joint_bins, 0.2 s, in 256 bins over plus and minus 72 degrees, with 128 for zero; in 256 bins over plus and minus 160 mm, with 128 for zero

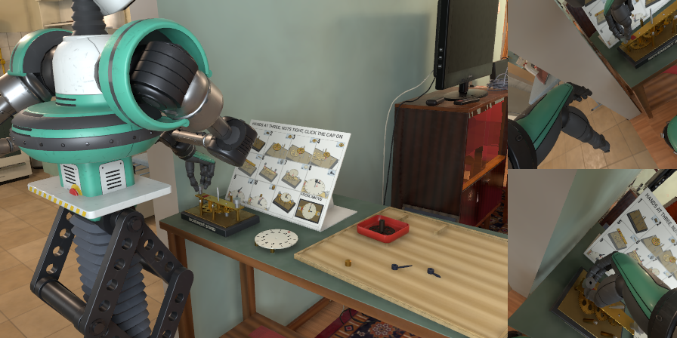R joints 53 -9 -87 73 14 -80 80, 413 199 921, 1 -1 -100, 100 10 1, 16, tips 14 30 124, 23 62 126, 6 60 125, -10 43 56, -22 42 51. L joints -57 20 37 139 45 -54 -8, 229 382 941, 0 1 -100, -100 0 0, 96, tips 15 12 123, 21 -106 124, 4 -106 125, -13 -107 122, -28 -104 102. Torso joints 396. Base. Camera -470 -890 1390, 69 66 -29, 68 -73 -5

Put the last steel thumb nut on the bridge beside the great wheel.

129 126 127 125 129 125 134 4 127 118 131 130 135 130 128 132 130 128 128 128 128 128 128 128 128 128 128 128 128 128 255 128 128 128 128 128 128 128 128 128 128 128 128 128 128 128 128 128 128 128
